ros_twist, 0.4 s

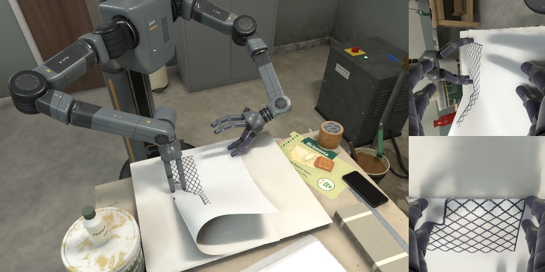R 380 -367 47, 0 0 -100, -69 72 0, 151, tips 22 -87 176, 22 87 176, -22 88 176, -22 -87 176. L 517 -176 115, -65 -62 -43, 31 29 -90, 140, tips 22 79 176, 22 -80 176, -22 -80 176, -22 80 176. Camera 925 -1021 967, -38 64 -66, 88 47 -5

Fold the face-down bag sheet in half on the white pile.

right_twist: {linear: {x: 0.000, y: 0.000, z: 0.000}, angular: {x: 0.00, y: 0.00, z: 0.00}}
right_gripper: {position: 0.151}
right_thumb: {thumb_x: 0.000, thumb_y: 0.000, thumb_z: 0.000}
right_index: {index_x: 0.000, index_y: 0.003, index_z: 0.003}
right_middle: {middle_x: 0.000, middle_y: 0.000, middle_z: 0.000}
right_ring: {ring_x: 0.000, ring_y: -0.002, ring_z: -0.004}
left_twist: {linear: {x: 0.000, y: 0.000, z: 0.000}, angular: {x: 0.00, y: 0.00, z: 0.00}}
left_gripper: {position: 0.145}
left_thumb: {thumb_x: 0.000, thumb_y: 0.000, thumb_z: 0.000}
left_index: {index_x: 0.000, index_y: 0.000, index_z: 0.000}
left_middle: {middle_x: 0.000, middle_y: 0.000, middle_z: 0.000}
left_ring: {ring_x: 0.000, ring_y: 0.000, ring_z: 0.000}
